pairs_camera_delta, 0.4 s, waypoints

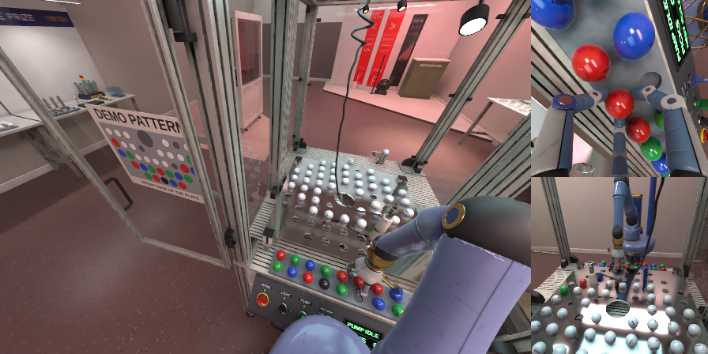R 362 407 687, 0 78 63, -98 11 -13, 38, tips 0 -27 146, 24 14 146, -23 13 146. Base. Head 20 39. Camera 778, 0 -78 -63

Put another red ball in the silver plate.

position x=+0 y=-19 z=-15 grip=-15 thumb thumb_x=+0 thumb_y=+7 thumb_z=-2 index index_x=-8 index_y=-5 index_z=-3 middle middle_x=+8 middle_y=-5 middle_z=-3 | base forward=+0 left=+0 turn_left=+0.0 | head pan=-0.1 tilt=+0.1
